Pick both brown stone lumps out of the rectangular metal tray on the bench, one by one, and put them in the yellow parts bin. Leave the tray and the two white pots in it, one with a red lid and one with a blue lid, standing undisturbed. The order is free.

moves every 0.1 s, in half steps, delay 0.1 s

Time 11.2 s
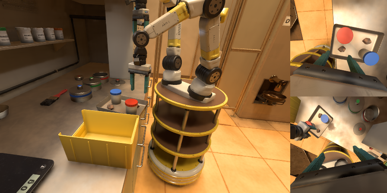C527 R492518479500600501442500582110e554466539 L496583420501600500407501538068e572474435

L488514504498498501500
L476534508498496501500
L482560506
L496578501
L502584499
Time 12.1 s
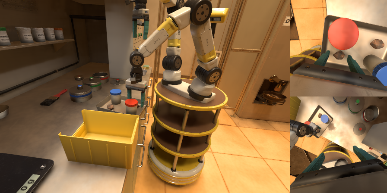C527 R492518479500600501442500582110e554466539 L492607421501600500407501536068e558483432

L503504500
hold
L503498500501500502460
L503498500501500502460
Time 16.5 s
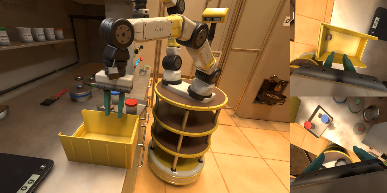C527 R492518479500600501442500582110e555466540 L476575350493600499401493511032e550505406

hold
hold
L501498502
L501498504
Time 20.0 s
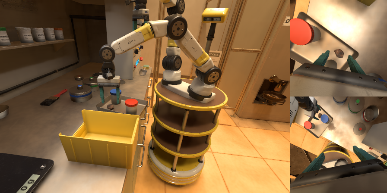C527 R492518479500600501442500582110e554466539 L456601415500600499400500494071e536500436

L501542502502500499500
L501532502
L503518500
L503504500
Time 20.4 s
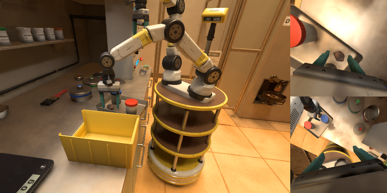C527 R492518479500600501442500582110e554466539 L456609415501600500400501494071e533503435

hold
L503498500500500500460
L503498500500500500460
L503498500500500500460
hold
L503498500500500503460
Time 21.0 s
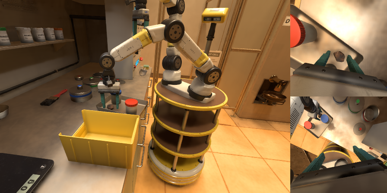C527 R492518479500600501442500582110e554466540 L456609415501600500400501494054e533504435

L503498500500500503460
L503500500500500500490
L501500502502500499490
L501500502500500500490
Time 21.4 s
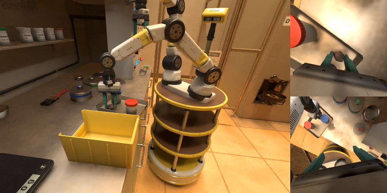C527 R492518479500600501442500582110e554466539 L456609415500600500400500494042e534503435

hold
L503500500
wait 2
L503480500
L503456500
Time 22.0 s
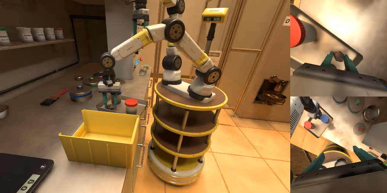C527 R492518479500600501442500582110e554466539 L456609415500600500400500494042e534503435

L502426499
L502408493
L504396476497502500500
L508400458
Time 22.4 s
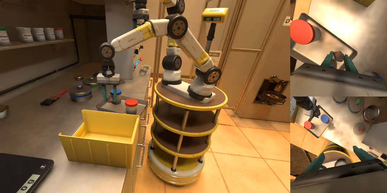C527 R492518480500600501442500582110e554466540 L456595415499600500400499494042e537498436

L515416438496504501500
L520436418494506502500
L522458404494508502500
L522476394494508502500
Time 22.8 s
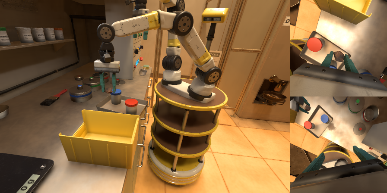C527 R492518479500600501442500582110e554466539 L458576402499600496400499497042e542495432

L524490390491508502500e508516451
L526498391491508502500
L525502392491506502500
L523504393491506505500
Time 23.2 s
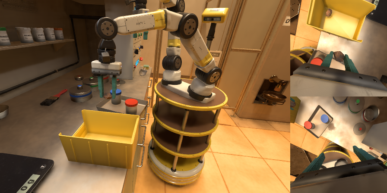C527 R492518479500600500442500582110e554466540 L463574378497600491400498503042e544498423

L523504396491508505500
L521502403491508502500
L516502427493506501500
L512502453
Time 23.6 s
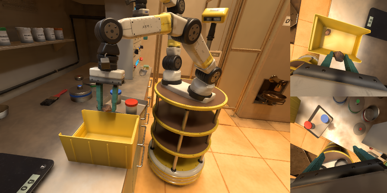C527 R492518479500600501442500582110e555466540 L468575355495599486400496509042e545503413

L508498478
hold
hold
L501498502
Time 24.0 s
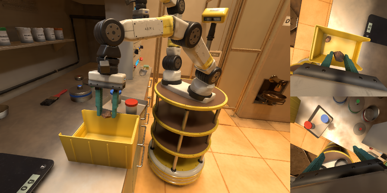C527 R492518479500600501442500582110e555466540 L470575348494599484401496510042e545506411

hold
L503502500
L503518498
L502540493498498501500
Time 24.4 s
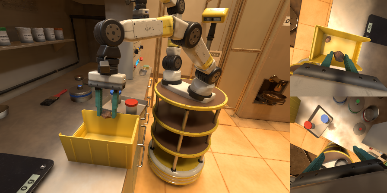C527 R492518479500600501442500582110e555466540 L469576348494599484401496510042e545506411

L501566489
L500582487500498500500
L499588486
L499586486
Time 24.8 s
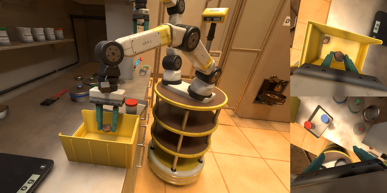C527 R492518479500600501442500582110e555466540 L469592345495599484400496509042e544510408

L499570488
L499552493
L499536496
L500526497498500501515
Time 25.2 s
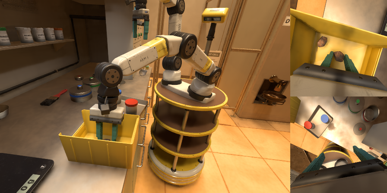C527 R492518479500600501442500582110e555466540 L469607343495599484400496509042e541518405

L502512499
hold
hold
hold
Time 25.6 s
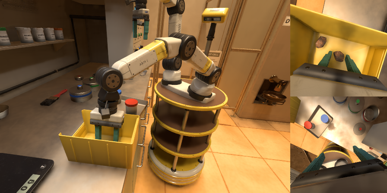C527 R492518479500600501442500582110e555466540 L469609342495598483400496509057e540518405

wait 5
L501498502
hold
hold
L502482506
L505460509
L504436512
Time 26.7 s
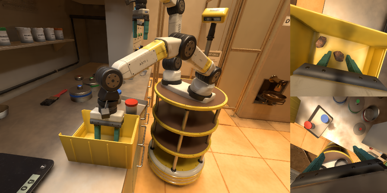C527 R492518479500600501442500582110e555466540 L468608343495598483400496509057e541517405

L507422515
L508410517
L509404518
L512402521
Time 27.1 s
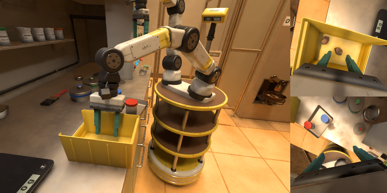C527 R492518479500600501442500582110e555466540 L469591345494598483400496509057e544510409

L518406524502500499519
L532412531504500499500
L543422542504500499540
L554440549506500498540
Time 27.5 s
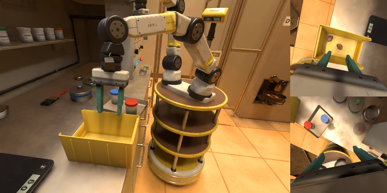C527 R492518479500600501442500582110e554466540 L473571351494599484400496509057e549500413

L556458550506500498540
L547474537505500496538
L531484527503500498500
L517494515
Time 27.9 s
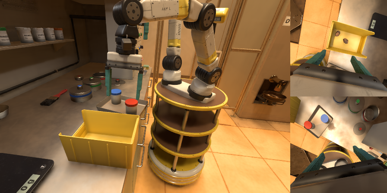C527 R492518479500600501442500582110e554466539 L484561361495599487400497509097e559488419

hold
hold
hold
hold
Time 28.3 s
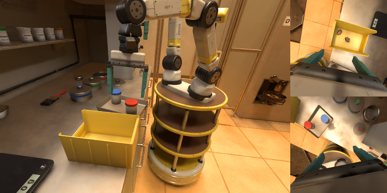C527 R492518479500600501442500582110e554466539 L486560362496599488400497509110e561486420

hold
hold
hold
hold
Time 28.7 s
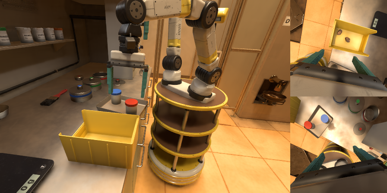C527 R492518479500600501442500582110e554466539 L486560362496599488400497509110e561486420

hold
hold
hold
hold
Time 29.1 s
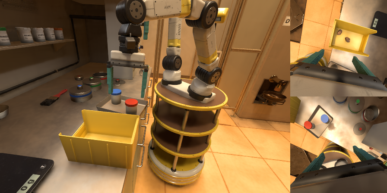C527 R492518479500600501442500582110e554466539 L486560362496599488400497509110e561486420

done
